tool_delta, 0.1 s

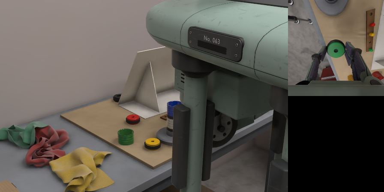R 238 468 1270, 1 100 1, -45 0 89, 54. Base. Camera 613, -1 35 94, 100 2 0

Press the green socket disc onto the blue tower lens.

R553495479500501500491 B500500500
